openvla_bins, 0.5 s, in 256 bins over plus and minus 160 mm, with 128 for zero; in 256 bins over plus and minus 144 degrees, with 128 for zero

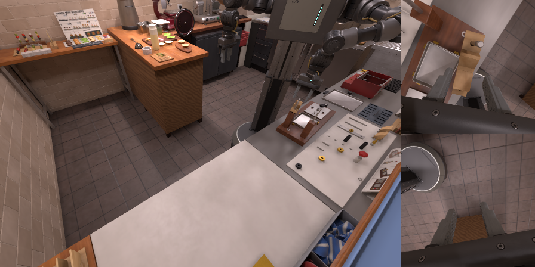R 151 -448 1008, 0 71 71, -76 46 -46, 42. L 555 -198 931, -14 78 62, -81 -44 38, 52. Base. Camera 1580, 0 -70 -71

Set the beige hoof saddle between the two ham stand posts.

128 128 128 128 128 128 96 130 145 144 127 127 129 120 128 128 128
